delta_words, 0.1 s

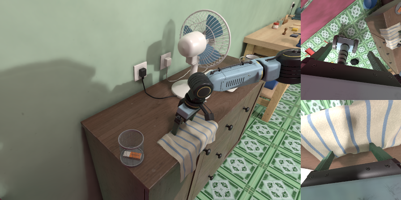R 144 521 560, -14 98 12, -68 0 -73, 110. L 206 135 54, 0 100 0, 0 0 100, 110. Camera 1337, 1 58 81, 100 -2 0

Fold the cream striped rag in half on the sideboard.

R left 33 down 1 away 29 tipaway 4 cw 1 tipleft 4 open 1 L away 1
